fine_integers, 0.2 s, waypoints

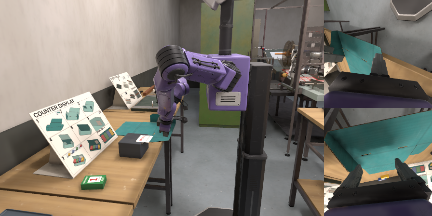R 395 -117 958, 58 6 -81, -1 100 6, 93. L 343 93 927, 12 -55 -83, 12 84 -53, 0. Base. Camera 178 1159 1374, 16 -95 -27, -99 -16 -3
39528,-11737,95762,94,25183,842,9321,34307,9288,92723,1213,28638,-8492,0,0,0,0

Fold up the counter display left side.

39509,-8784,93243,-95,24563,167,9400,34096,10857,89770,1175,28553,-8115,0,-36,1,-2
